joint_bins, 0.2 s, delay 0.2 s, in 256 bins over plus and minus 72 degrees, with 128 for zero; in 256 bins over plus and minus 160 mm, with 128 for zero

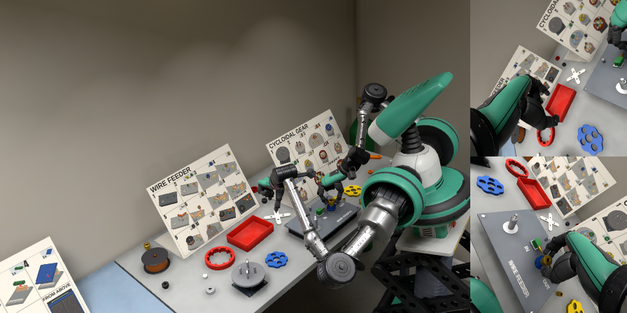R joints 126 21 -103 133 66 -75 99, 353 59 90, -1 0 -100, 94 34 -1, 25, tips 14 26 123, 24 66 125, 6 67 125, -10 42 57, -22 41 51. L joints 28 69 16 125 88 -85 -8, 454 305 206, 17 4 -98, -76 64 -10, 33, tips 15 -14 124, 15 -79 126, 7 -44 74, -10 -41 66, -21 -39 59. Torso joints 179. Base. Camera -352 1464 1169, 56 -68 -48, -81 -58 -12

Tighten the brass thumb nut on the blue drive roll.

127 134 126 123 148 146 79 74 128 128 128 128 128 128 128 128 128 128 128 131 128 128 128 128 128 128 128 128 128 128 88 128 128 128 128 128 128 128 128 128 128 128 128 128 128 128 128 128 128 128
